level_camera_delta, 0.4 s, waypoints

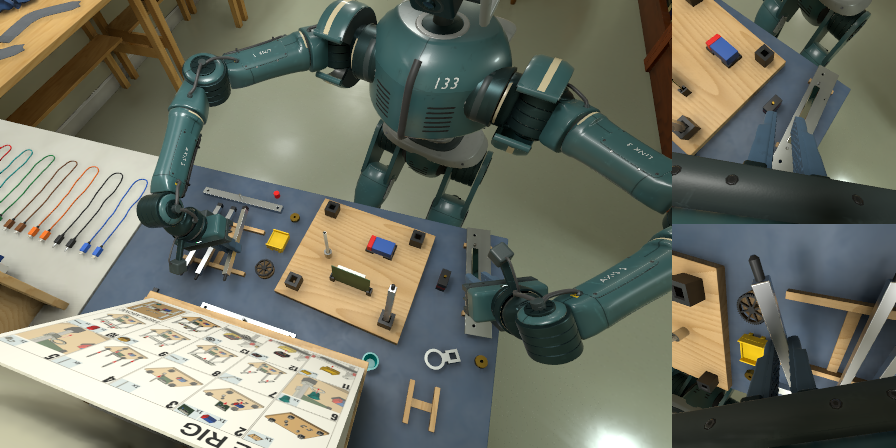R -282 725 379, 33 94 10, -94 33 0, 11. L 218 620 246, -6 77 64, 100 0 10, 17. Base. Camera 805, -5 86 51, 100 6 0

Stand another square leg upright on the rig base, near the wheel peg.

R542465480462469469489 L500500500500500500500 B500500500
